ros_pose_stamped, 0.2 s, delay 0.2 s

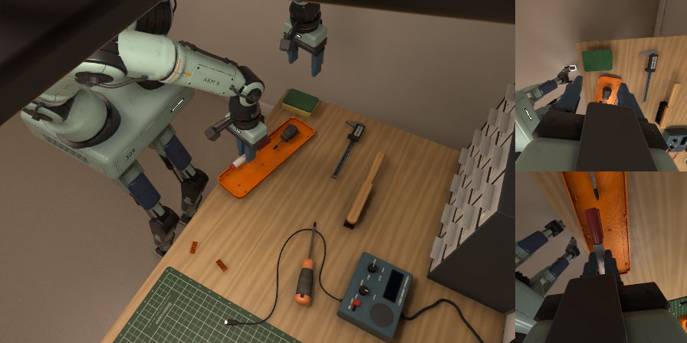R 354 17 60, 0 0 -100, 96 -29 0, 16. L 387 266 181, 3 14 -99, 97 -24 0, 66. Camera 661 -476 800, -28 50 -82, 87 48 0
right_pose: {position: {x: 0.3543, y: 0.0167, z: 0.0604}, orientation: {x: 0.802, y: 0.597, z: -0.001, w: 0.002}}
right_gripper: {position: 0.0159}
left_pose: {position: {x: 0.3870, y: 0.2660, z: 0.1815}, orientation: {x: -0.786, y: -0.614, z: -0.056, w: 0.045}}
left_gripper: {position: 0.0660}

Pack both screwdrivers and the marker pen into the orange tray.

right_pose: {position: {x: 0.3524, y: 0.0255, z: 0.0441}, orientation: {x: 0.790, y: 0.613, z: -0.001, w: 0.002}}
right_gripper: {position: 0.0120}
left_pose: {position: {x: 0.3871, y: 0.2659, z: 0.1816}, orientation: {x: -0.786, y: -0.614, z: -0.056, w: 0.045}}
